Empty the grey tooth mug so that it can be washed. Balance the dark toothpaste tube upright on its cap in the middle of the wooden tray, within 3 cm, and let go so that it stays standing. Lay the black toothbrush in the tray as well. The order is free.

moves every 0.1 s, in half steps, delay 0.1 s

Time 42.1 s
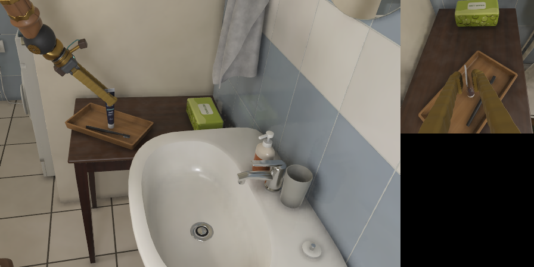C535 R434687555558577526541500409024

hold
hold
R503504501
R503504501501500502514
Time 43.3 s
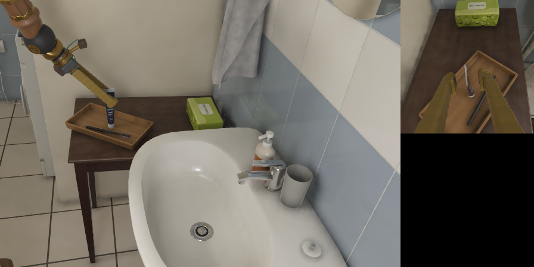C535 R433687555558577526541500409051

R490484494500500500515
R484474493
R479466491500500500530
R472454486
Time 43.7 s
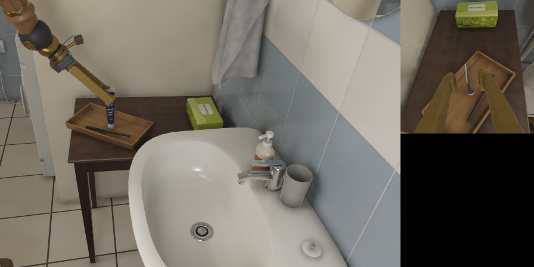C535 R430680553558577526541500409057

R467446482498500501538
R467442482
R465442483498502501536
R465444483
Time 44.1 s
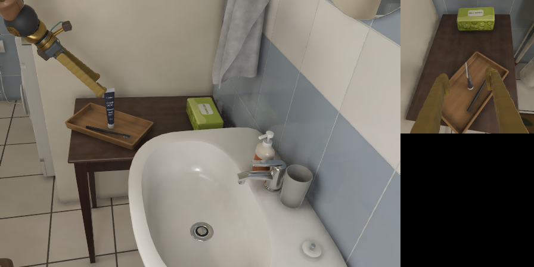C535 R421666549559577526541500409097

R465444483500500500533
R465442483
R465444483499500503525
R469452486
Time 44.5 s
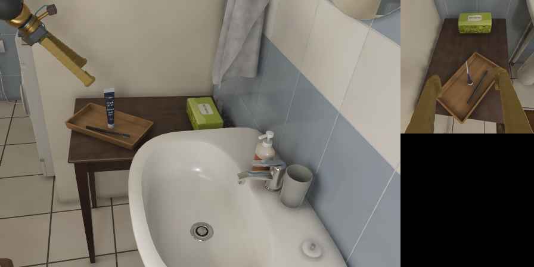C535 R413653545558577526541500409133

R475462489500502500512
R482472492
R488482495
R496490498
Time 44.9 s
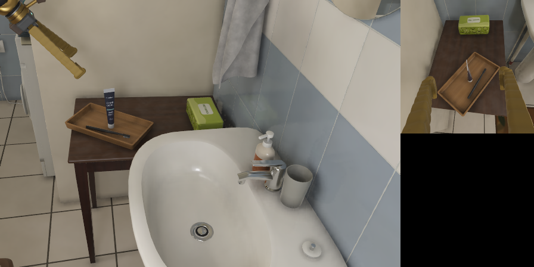C535 R409647543559577526540500408140

hold
hold
hold
hold
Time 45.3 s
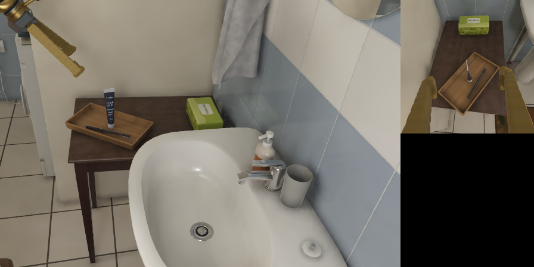C535 R409646543559577526540500408140

hold
hold
hold
hold
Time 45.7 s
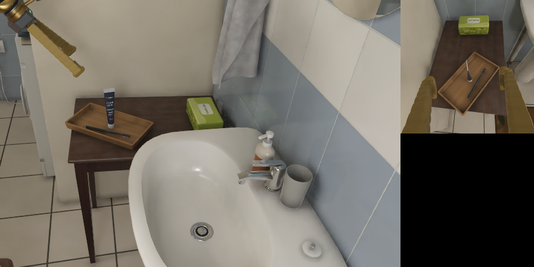C535 R409647543559577526540500408140

hold
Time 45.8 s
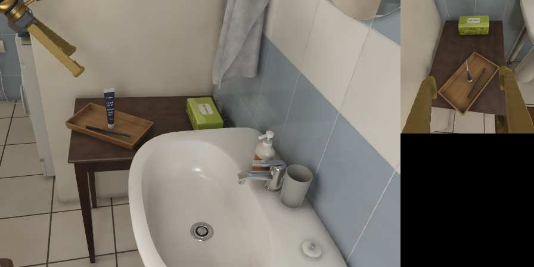C535 R409647543559577526540500408140

hold
hold
hold
hold
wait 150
done
